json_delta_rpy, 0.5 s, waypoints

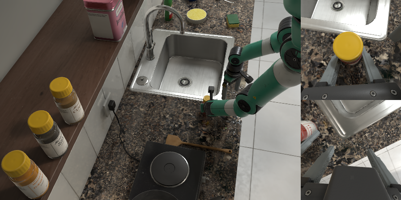R 336 3 72, 0 0 -100, 0 -100 0, 80. L 374 122 29, 50 -38 -78, -60 -80 0, 42. Base. Camera -239 828 1224, 54 -34 -77, -62 -78 -8

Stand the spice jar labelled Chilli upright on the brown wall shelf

{"right": {"position": {"x": 0.0, "y": -0.1, "z": 0.0}}, "left": {"position": {"x": 0.4, "y": -0.2, "z": 34.0}, "grip": 0.40}, "base": {"forward": -0.1, "left": -0.2, "turn_left": 0.0}}
